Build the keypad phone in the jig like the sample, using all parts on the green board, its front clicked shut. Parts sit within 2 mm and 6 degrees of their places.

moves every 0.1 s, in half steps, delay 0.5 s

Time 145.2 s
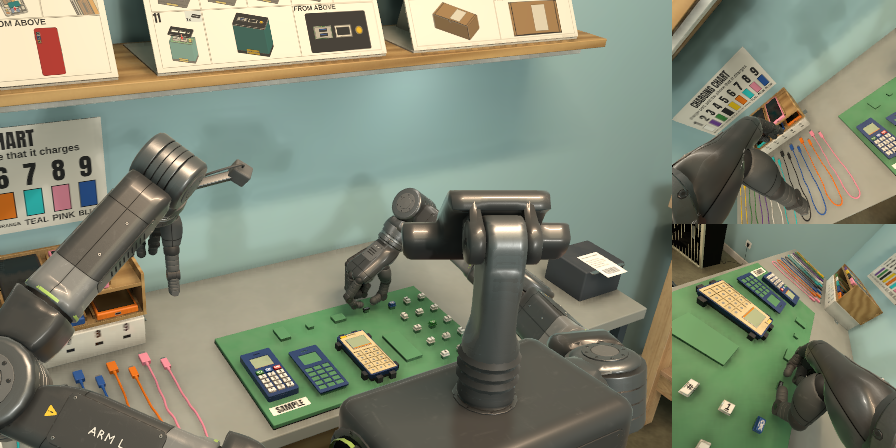C528 R526713562500600500414500450007t517532606i518563608m506544575r490540566l478539560e586672513 L444643476500600500549500413096t515512623i521394624m504394625r487393622l472396602e419634396

R502508498
hold
hold
hold
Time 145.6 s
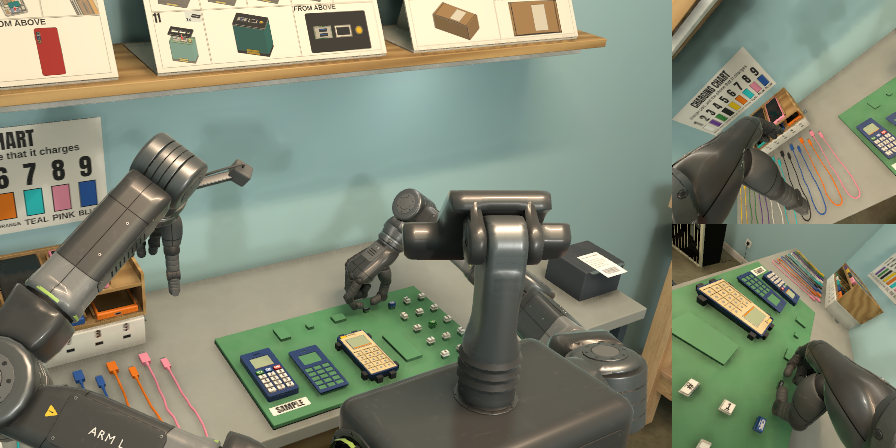C528 R526714562500600500413500450007t517532606i518563608m506544575r490540566l478539560e586672513 L444643475500600500549500413096t515512623i521394624m504394625r487393622l472396602e419634396

Rt500503500i500497500
Rt500505500i500495500
Ri501495500
Ri501495500
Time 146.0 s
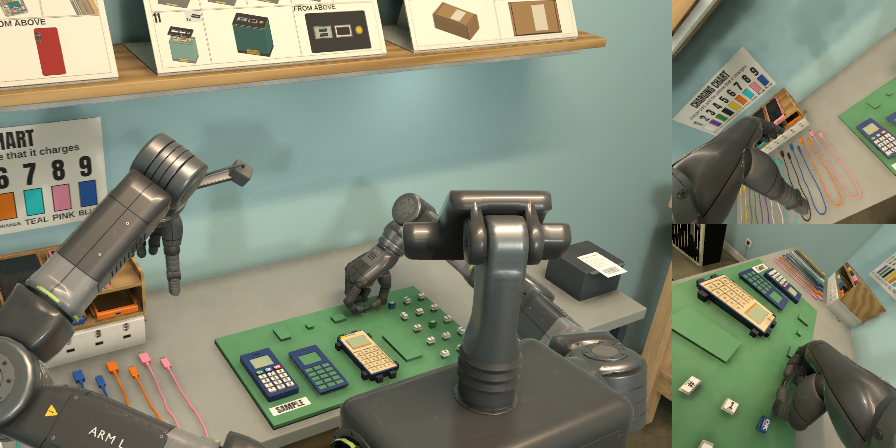C528 R526716562500600500413500450007t517532606i518563608m506544575r490540566l478539560e586673513 L444643476500600500549500413096t515512623i521394624m504394625r487393622l472396602e419635396

Rt500499499i500498499
Rt501501497i501496497m500500497r500500498l501501498
Rt501502497r500500497
R502490498t501505498i501496498m500500497l501500497
R501478496t500504499m500500497r500500497l500500497
R497454480496500499500m500500497r500500497
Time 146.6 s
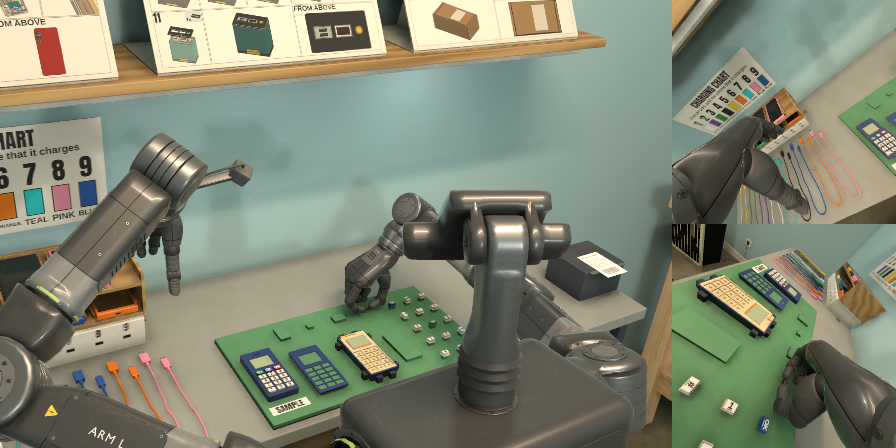C528 R526716562500600500413500450002t517535607i518559609m506544575r490540566l478539560e586673513 L444643475500600500549500413096t515512623i521394624m504394625r487393622l472396602e419634396

R490440461490500499500t500504498m500500497r500500497l500500498
R481452438484500500500m500500497r500500497l501501498
R477480421480500499500
R475498411477500497500m500500497r500501498l500501498e519532493
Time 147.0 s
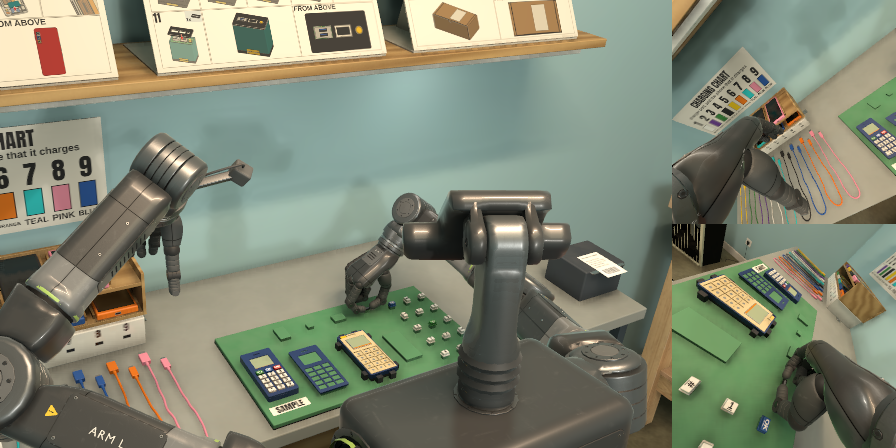C528 R526716562500600500413500450002t518534606i519558608m507544572r490540564l479540558e586673513 L444643476500600500549500413096t515512623i521394624m504394625r487393622l472396602e419635396

R475504413478500499500
R480520430482500501500
R487536451486500500500r500501499l500501499
R494530475
